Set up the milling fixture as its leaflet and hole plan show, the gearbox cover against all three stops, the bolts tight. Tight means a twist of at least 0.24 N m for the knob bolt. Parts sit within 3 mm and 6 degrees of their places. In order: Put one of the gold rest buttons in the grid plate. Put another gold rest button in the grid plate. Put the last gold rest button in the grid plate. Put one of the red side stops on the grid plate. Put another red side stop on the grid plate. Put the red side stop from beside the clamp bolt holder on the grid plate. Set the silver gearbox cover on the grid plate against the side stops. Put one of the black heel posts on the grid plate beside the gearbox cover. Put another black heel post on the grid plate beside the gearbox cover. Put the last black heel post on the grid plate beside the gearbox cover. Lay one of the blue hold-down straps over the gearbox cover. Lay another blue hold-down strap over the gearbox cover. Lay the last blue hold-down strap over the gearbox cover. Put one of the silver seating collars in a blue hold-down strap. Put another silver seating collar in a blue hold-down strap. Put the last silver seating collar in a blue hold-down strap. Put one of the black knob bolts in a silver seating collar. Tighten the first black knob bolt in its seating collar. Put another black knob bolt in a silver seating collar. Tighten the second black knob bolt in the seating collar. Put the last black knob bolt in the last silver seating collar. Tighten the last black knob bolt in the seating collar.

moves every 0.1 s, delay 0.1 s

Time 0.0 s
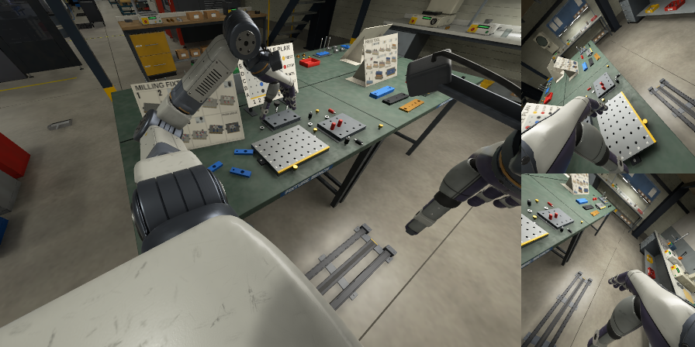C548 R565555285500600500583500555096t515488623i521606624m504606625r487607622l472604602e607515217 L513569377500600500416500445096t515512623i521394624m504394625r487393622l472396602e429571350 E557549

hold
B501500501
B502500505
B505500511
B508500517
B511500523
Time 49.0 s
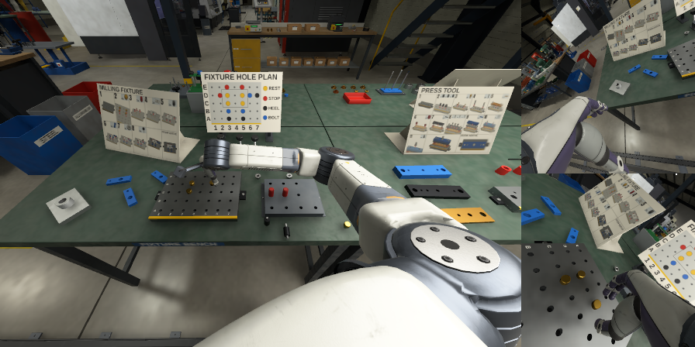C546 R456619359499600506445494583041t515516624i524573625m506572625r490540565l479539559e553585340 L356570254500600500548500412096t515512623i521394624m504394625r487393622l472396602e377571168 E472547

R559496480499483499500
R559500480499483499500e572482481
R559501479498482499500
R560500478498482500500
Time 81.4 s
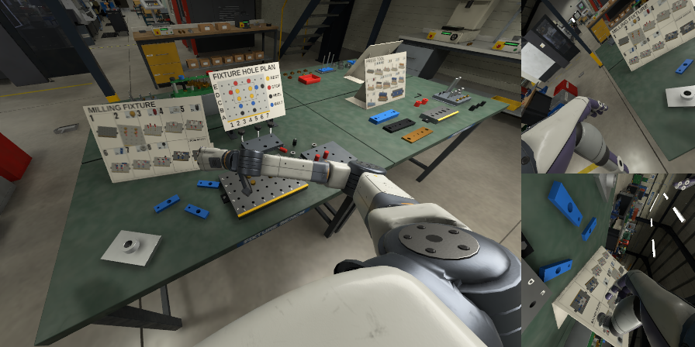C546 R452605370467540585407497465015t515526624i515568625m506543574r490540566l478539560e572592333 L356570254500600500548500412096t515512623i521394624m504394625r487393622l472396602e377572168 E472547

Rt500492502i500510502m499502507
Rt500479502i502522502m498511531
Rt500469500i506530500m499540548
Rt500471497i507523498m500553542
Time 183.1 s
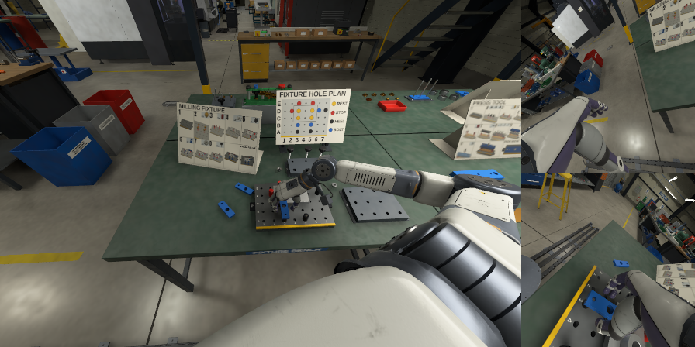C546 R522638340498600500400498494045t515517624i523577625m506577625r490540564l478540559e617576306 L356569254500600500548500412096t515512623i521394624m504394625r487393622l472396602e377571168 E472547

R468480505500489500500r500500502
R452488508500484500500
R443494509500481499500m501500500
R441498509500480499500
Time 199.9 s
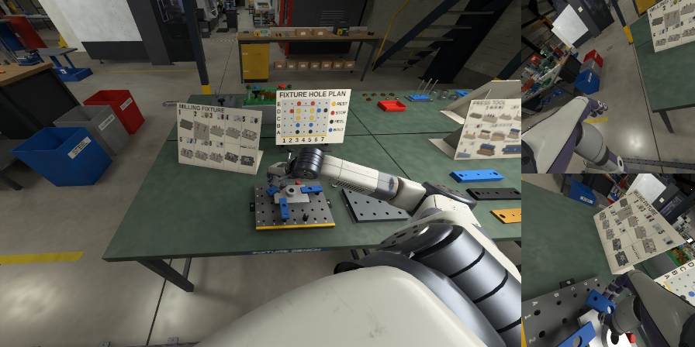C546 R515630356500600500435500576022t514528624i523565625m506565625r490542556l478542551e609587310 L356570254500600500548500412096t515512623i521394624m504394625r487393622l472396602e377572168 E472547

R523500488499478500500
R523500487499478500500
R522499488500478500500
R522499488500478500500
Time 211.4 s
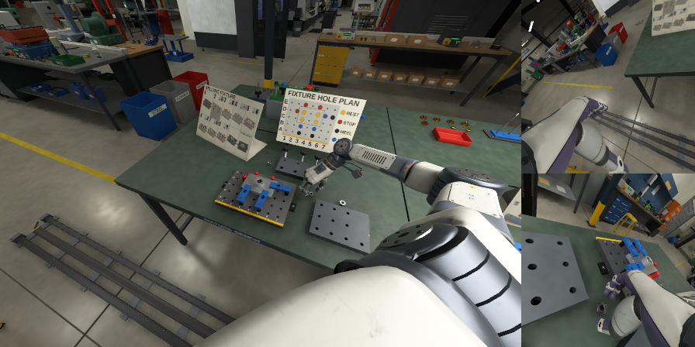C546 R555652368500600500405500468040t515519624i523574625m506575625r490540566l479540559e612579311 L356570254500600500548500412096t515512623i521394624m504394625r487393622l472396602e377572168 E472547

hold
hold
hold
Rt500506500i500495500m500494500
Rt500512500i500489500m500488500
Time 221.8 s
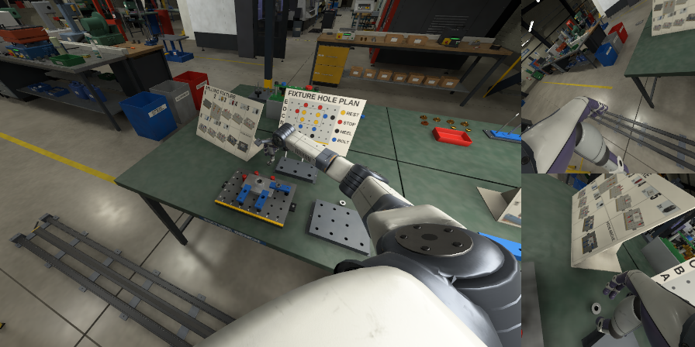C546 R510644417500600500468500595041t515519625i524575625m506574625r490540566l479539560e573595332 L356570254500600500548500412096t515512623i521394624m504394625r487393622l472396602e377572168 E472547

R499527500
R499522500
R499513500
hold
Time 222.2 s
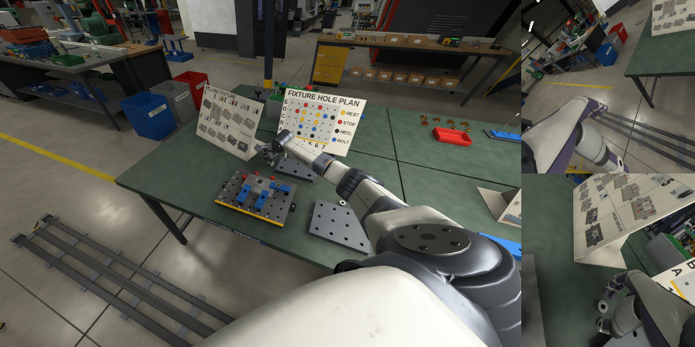C546 R509652417500600500469500595041t515519625i524575625m506574625r490540566l479539560e570597330 L356570254500600500548500412096t515512623i521394624m504394625r487393622l472396602e377572168 E472547

R500500500
hold
hold
Rt500512500i500488500m500488500
hold
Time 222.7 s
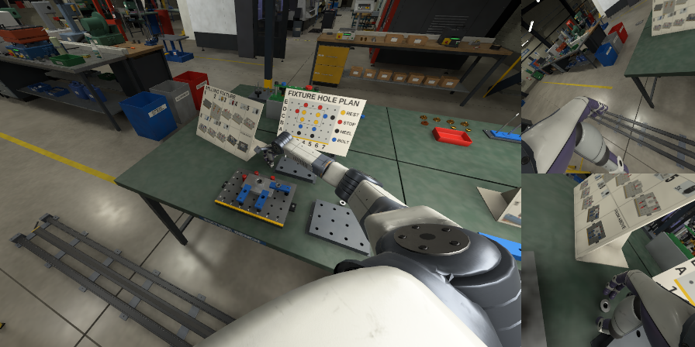C546 R509654417500600500469500595040t515519625i524574625m506574625r490540566l479539560e570598330 L356570254500600500548500412096t515512623i521394624m504394625r487393622l472396602e377572168 E472547

Rt500512500i500488500m500489500
Rt501504499i499497499m500497499r500500499
Rt501508498i499496499m500496498r500500498l500500498
Rt501513496i499495498m500494497r500500497
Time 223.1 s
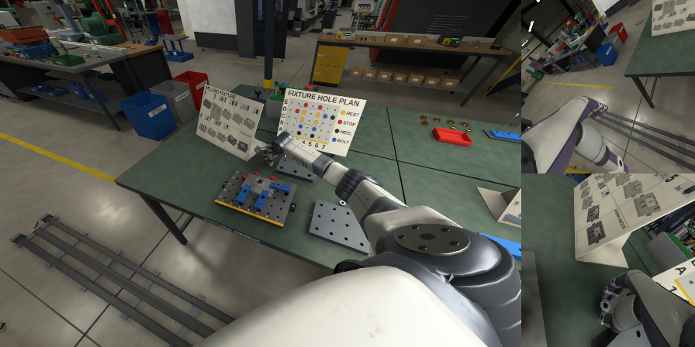C546 R509654417500600500469500595019t515530624i524563625m506563625r490540565l479539559e570598330 L356570254500600500548500412096t515512623i521394624m504394625r487393622l472396602e377572168 E472547

Rt501513496i499494498r500500497l501500497
Rt501514496i499492498m499493498r500500497
Rr500500497l501501498
Rr500500497l501500498
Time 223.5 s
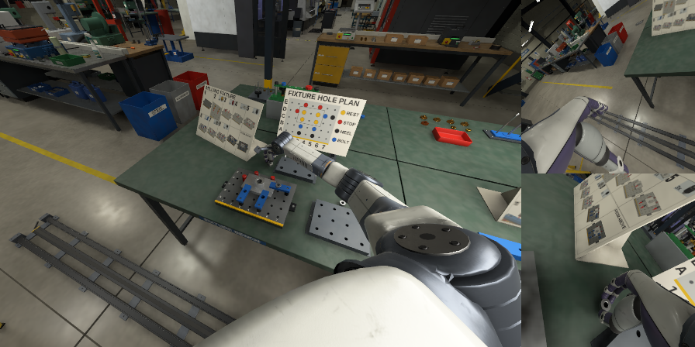C546 R509654417500600500469500595017t515531624i524563625m506562625r490540562l479540556e570598330 L356570254500600500548500412096t515512623i521394624m504394625r487393622l472396602e377572168 E472547

R500493500m500493497r500500497l500500498
R500481500
R499465499r500501497l500500498
R499451498e511482507
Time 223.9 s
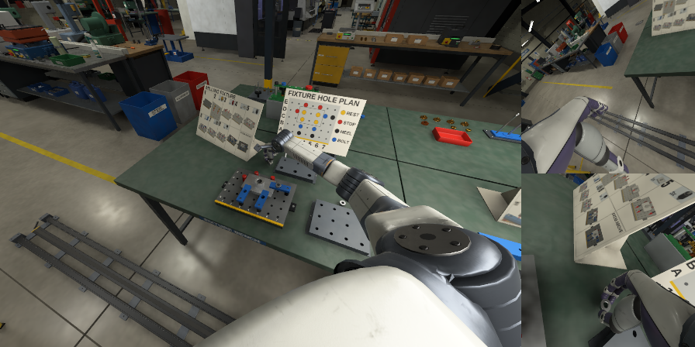C546 R509649417500600500469500595017t515531624i524562625m506562625r490540559l479540554e571597330 L356570254500600500548500412096t515512623i521394624m504394625r487393622l472396602e377572168 E472547

R495448490t500513496i499493498l500501498
R489454477
R482468462r499501499
R478482453
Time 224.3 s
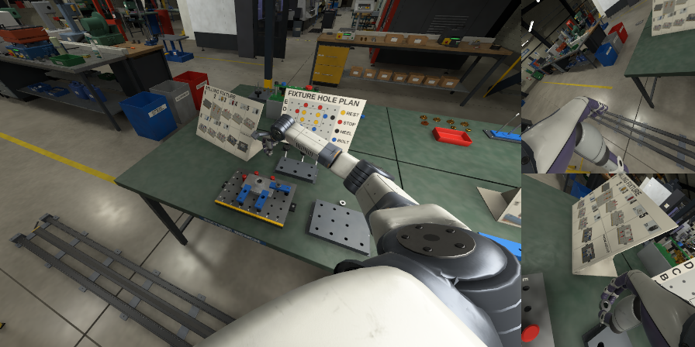C546 R506630409500600500469500595016t515531624i524562625m506562625r490541557l478541552e576591332 L356570254500600500548500412096t515512623i521394624m504394625r487393622l472396602e377572168 E472547

R475495448r500501499l500501499
R474501446
R474501446
R474500446r499502499
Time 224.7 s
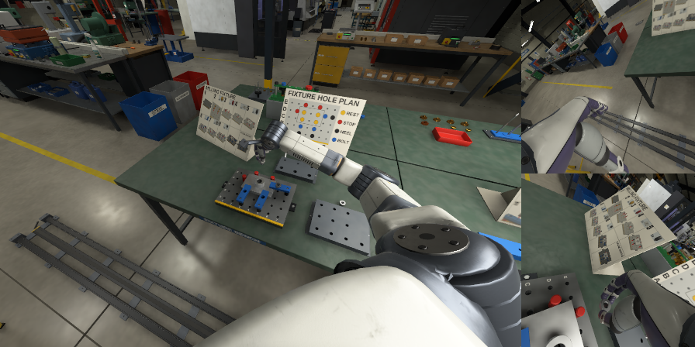C546 R498629392500600501469499595016t514531624i524562625m506562625r490542556l478541551e578594330 L356570254500600500548500412096t515512623i521394624m504394625r487393622l472396602e377572168 E472547

R474500446e493510497
R474501446
R476504451
R478510457499499500500
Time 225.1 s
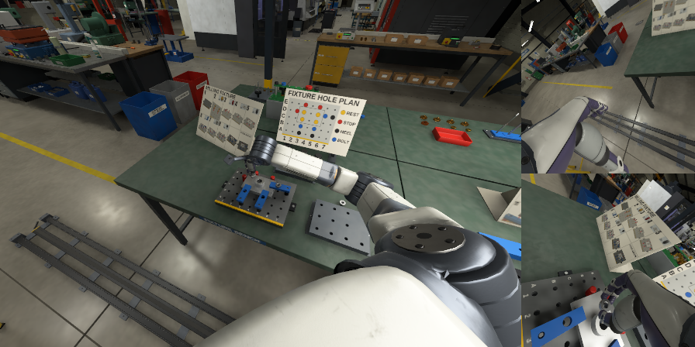C546 R488629371500600500469500595016t514531624i524562625m506562625r489543556l478542551e576598328 L356569254500600500548500412096t515512623i521394624m504394625r487393622l472396602e377572168 E472547

R484516469
R492519484
R498516495
hold
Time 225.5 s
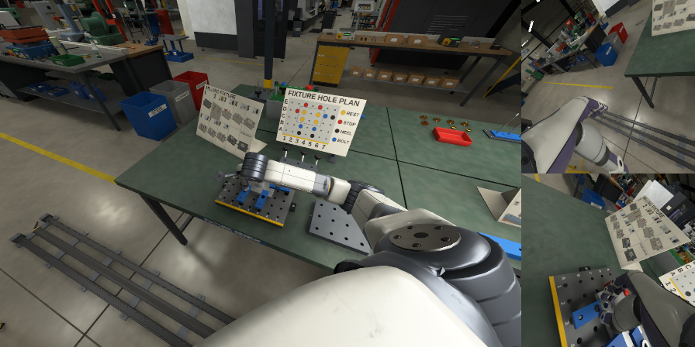C546 R483635361500600500468500595016t514531624i524562625m506562625r489543556l478542551e573604325 L356569254500600500548500412096t515512623i521394624m504394625r487393622l472396602e377571168 E472547

R500503500
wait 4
R500501499500500501500
R499501498501500503500
R499502499
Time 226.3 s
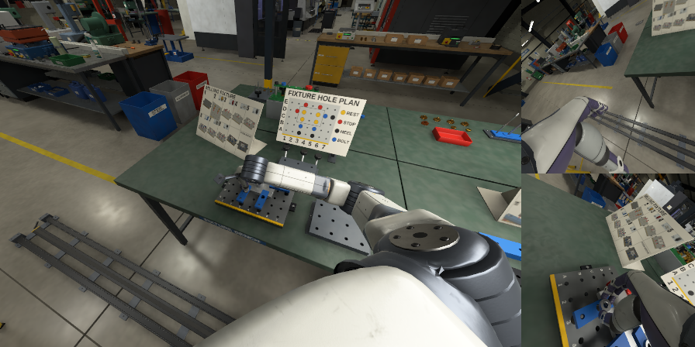C546 R483636360500600500468500595016t514531624i524562625m506562625r489543556l478542551e573604325 L356569254500600500548500412096t515512623i521394624m504394625r487393622l472396602e377572168 E472547

R499503500
R500505500
R500506500
R500505500
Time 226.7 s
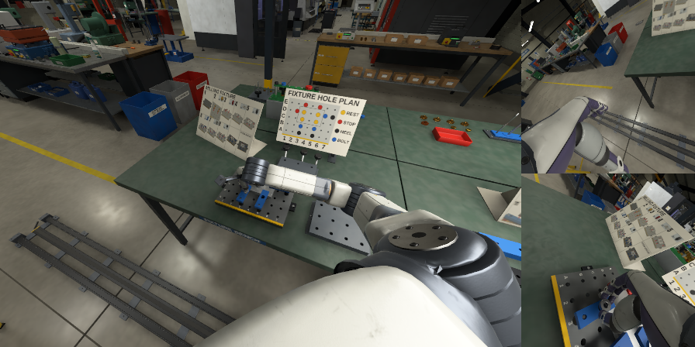C546 R483637360497600501468499595016t514531624i524562625m506562625r489543556l478542551e574605324 L356569254500600500548500412096t515512623i521394624m504394625r487393622l472396602e377572168 E472547

R500504500
hold
Rt502513496m500494498
hold
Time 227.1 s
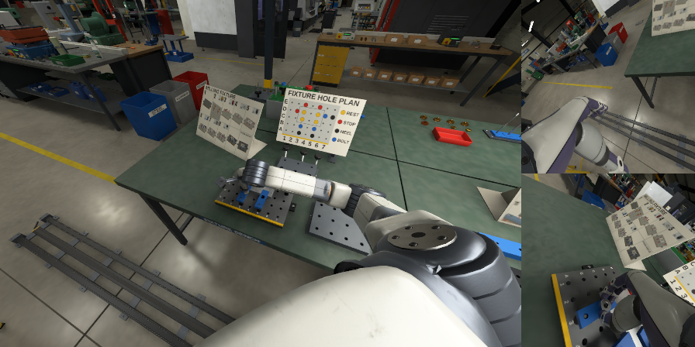C546 R483638360497600501468499595016t514531624i524562625m506562625r489543556l478542551e574605323 L356569254500600500548500412096t515512623i521394624m504394625r487393622l472396602e377572168 E472547

hold
Rt501507499i499496499m500497499
Rt499500500i500499500m500499500
Rt500498500i500502500m500502500
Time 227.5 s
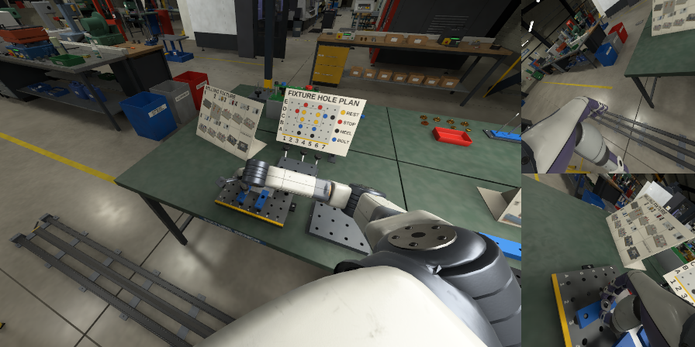C546 R483638360497600501468499595017t514530624i524563626m506563626r489543556l478542551e574605323 L356569254500600500548500412096t515512623i521394624m504394625r487393622l472396602e377572168 E472547

Rt500496500i500504500m500504500
Rt500490500i500511500m500511500r500499502l500499501
Rt501487500i500512499m500513499r501496503l500500503
Rt501486500i500508500m500512499r500499505l500499503
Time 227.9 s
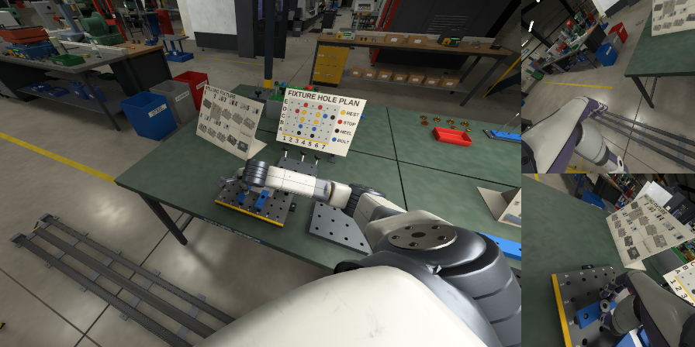C546 R483638360497600501468499595029t514525624i524570626m506570625r490543556l478541552e574605323 L356569254500600500548500412096t515512623i521394624m504394625r487393622l472396602e377572168 E472547

R500501500t501494500i500502500m500508499r500499504l501498506
Rt500501500r500500507
Rm500500501r500499505l500500503
Rm500498501r500500504l501500502
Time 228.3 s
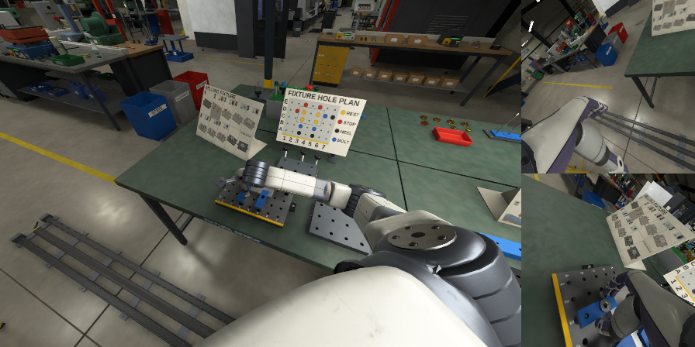C546 R483639360497600501468499595045t515517624i524574626m506579624r490540563l478539558e574605323 L356569254500600500548500412096t515512623i521394624m504394625r487393622l472396602e377572168 E472547

Rm500497501
R502494500m500497501r500500501l501500501
R506482500500499500500m500497500l500500501
R520476500500496500500m500497500e522482504
R540482498500492500500
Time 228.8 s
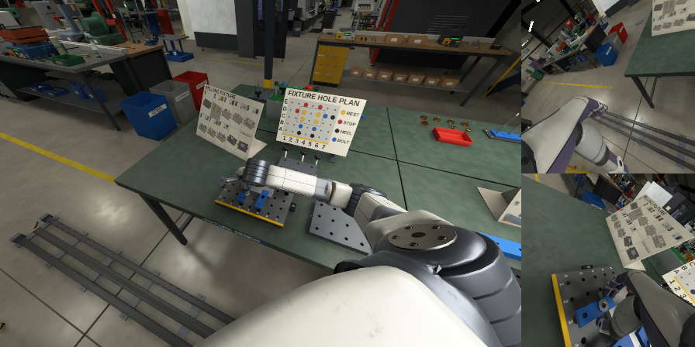C546 R484636360497600501468498595041t515519624i524574626m506576626r490540566l479539559e574605324 L356569254500600500548500412096t515512623i521394624m504394625r487393622l472396602e377572168 E472547

R556492497500490499500m500499500
R564498496500488500500
R564499497500488500500
R563500497499488500500
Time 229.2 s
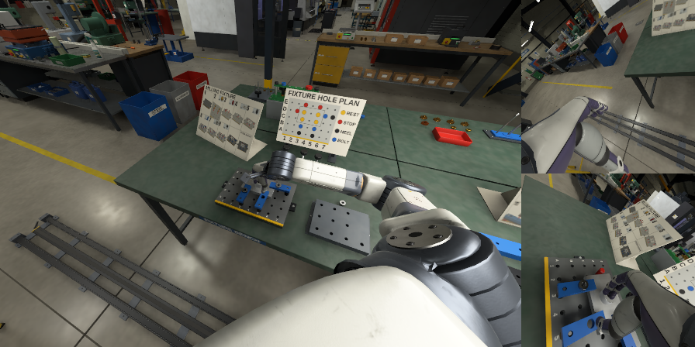C546 R502631360498600501457498590040t515519624i524574626m506574625r490540566l478539560e595593320 L356569254500600500548500412096t515512623i521394624m504394625r487393622l472396602e377572168 E472547

R562500497499488499500
R562500497499488499500
R563500496500488499500
R563500496500488500500
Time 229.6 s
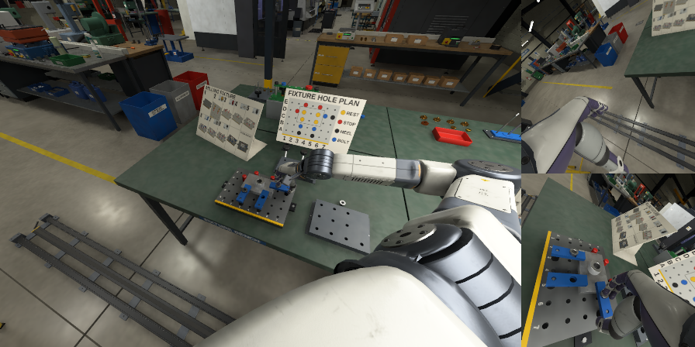C546 R529631359499600500441499581040t515519624i524574626m506574625r490540566l478539560e620558308 L356570254500600500548500412096t515512623i521394624m504394625r487393622l472396602e377572168 E472547

R559500497500488500500
R551499498500490500500e499437486
R543499498499492500500e491448494
R539499500500494500500e479446506
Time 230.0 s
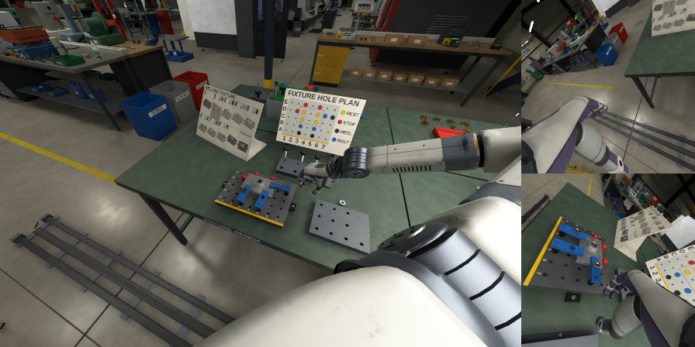C546 R550632358499600500430499571040t515519624i524574626m506574625r490540566l478539560e621532302 L356570254500600500548500412096t515512623i521394624m504394625r487393622l472396602e377572168 E472547

R533500501501495499500e464443520
R524500500501495500500e460453526
R519501497499494500500e466468522
R520500498499495500500e476480515
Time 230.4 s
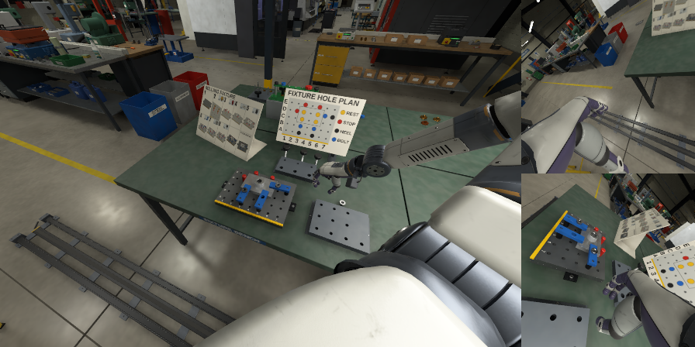C546 R561631358500600501426499567040t515519624i524574626m506574625r490540566l478539560e610516308 L356569254500600500548500412096t515512623i521394624m504394625r487393622l472396602e377571168 E472547

R524500498499495500500e481486511
R536502498500494500500e483491511
R549506497500491500500
R549516497500491499500
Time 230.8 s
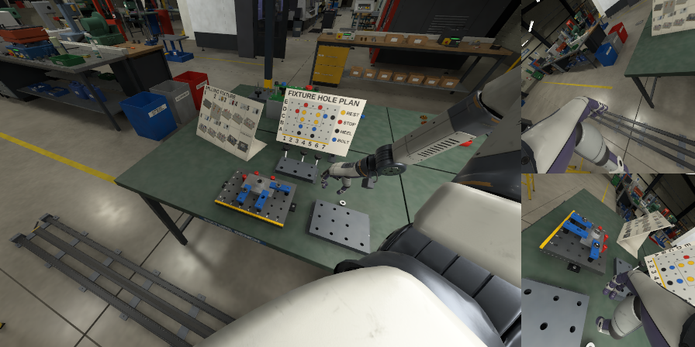C546 R571631357499600500421500561040t515519624i524574626m506574625r490540566l478539560e602510312 L356570254500600500548500412096t515512623i521394624m504394625r487393622l472396602e377572168 E472547

R540528498499492499500
R524533498
R512528499500498500500
R503517500
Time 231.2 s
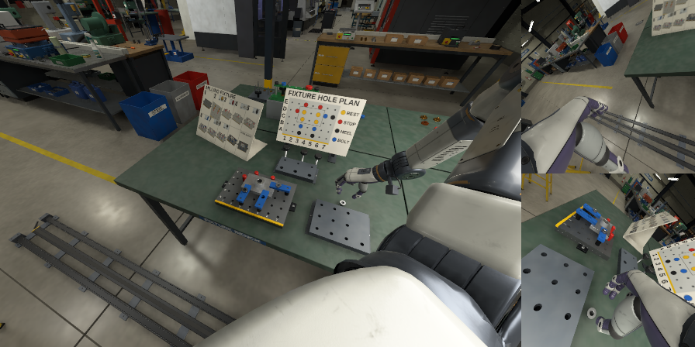C546 R586640356500600499415501553040t515519624i524574626m506574625r490540566l478539560e603517316 L356569254500600500548500412096t515512623i521394624m504394625r487393622l472396602e377571168 E472547

hold
hold
hold
R500500500
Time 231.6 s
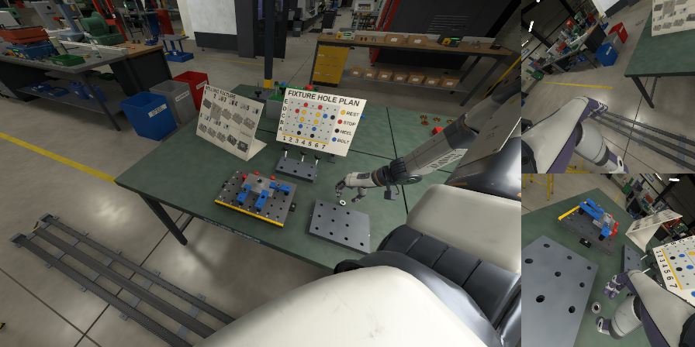C546 R587644357500600500415500553040t515519624i524574626m506574625r490540566l478539560e606521317 L356569254500600500548500412096t515512623i521394624m504394625r487393622l472396602e377571168 E472547

hold
hold
hold
hold
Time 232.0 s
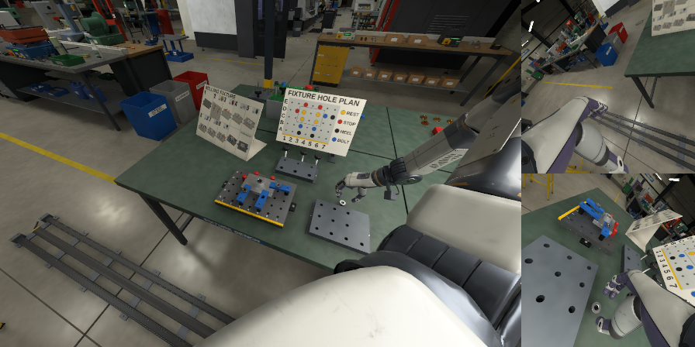C546 R587644356500600500415500553040t515519624i524574626m506574625r490540566l478539560e606521317 L356569254500600500548500412096t515512623i521394624m504394625r487393622l472396602e377571168 E472547

hold
hold
R499500501
hold
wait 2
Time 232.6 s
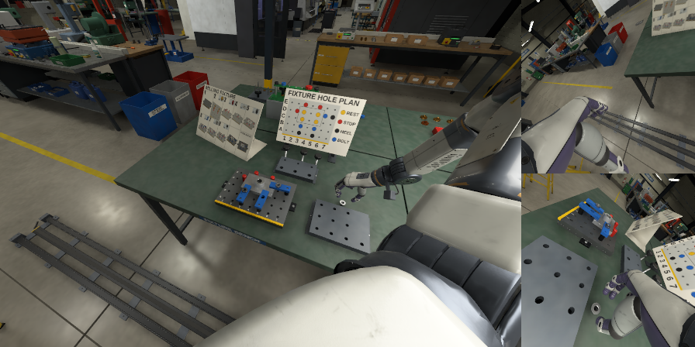C546 R587644357500600500415500553040t515519624i524574626m506574625r490540566l478539560e606521317 L356569254500600500548500412096t515512623i521394624m504394625r487393622l472396602e377571168 E472547

R499504499
R498509499
R498516499
R499520499
R500520499
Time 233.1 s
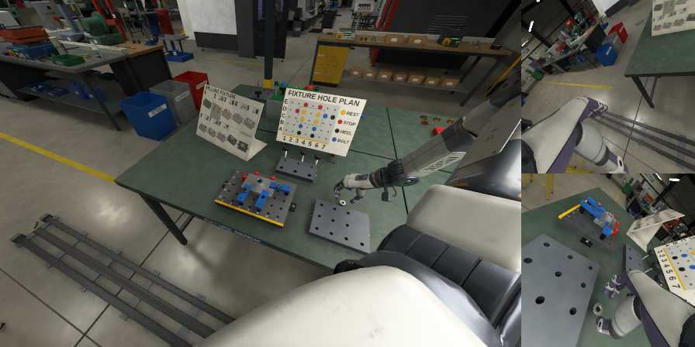C546 R586647356500600500415500552040t515519624i524574626m506574625r490540566l478539560e607524317 L356569254500600500548500412096t515512623i521394624m504394625r487393622l472396602e377571168 E472547

R500516500
R501509500
R500504500
hold
